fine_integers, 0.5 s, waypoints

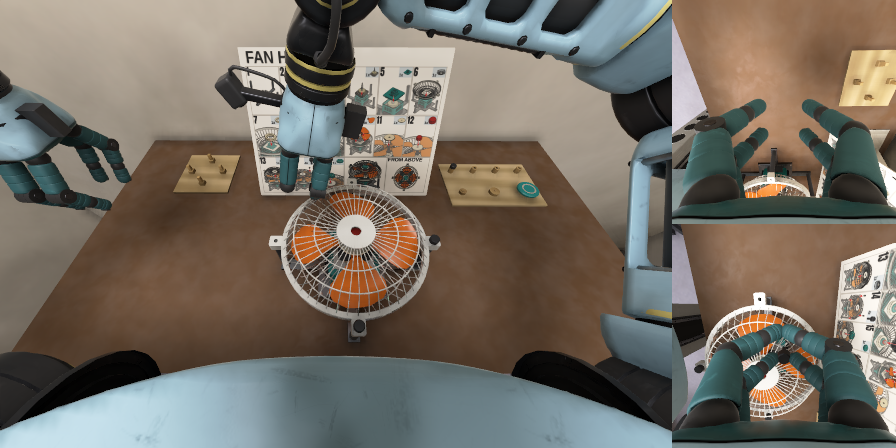R 345 49 207, 1 22 -98, 100 -1 1, 0, tips 19 -7 129, 19 5 128, -19 13 130, -19 -13 131. L 344 351 196, 0 0 -100, 100 -3 0, 36, tips 19 26 131, 19 -26 131, -19 -26 131, -19 26 131. Base. Head 0 57. Camera 122 2 445, 54 0 -84, 0 -100 0
34488,4851,20723,-21254,-20967,-2439,0,1892,-739,12864,1857,459,12777,-1857,1305,13033,-1857,-1345,13063,34427,35058,19602,-22489,-21910,6,3633,1862,2629,13136,1857,-2624,13104,-1857,-2623,13120,-1857,2601,13107,0,0,0,10,9996

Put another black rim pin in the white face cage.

30572,11526,14931,-21011,-20691,-2818,0,1892,-355,12691,1857,-306,12393,-1857,-158,12364,-1857,231,12377,34444,35064,19593,-22490,-21912,14,3636,1862,2634,13133,1857,-2630,13098,-1857,-2614,13123,-1857,2584,13146,-17,0,0,1,9993
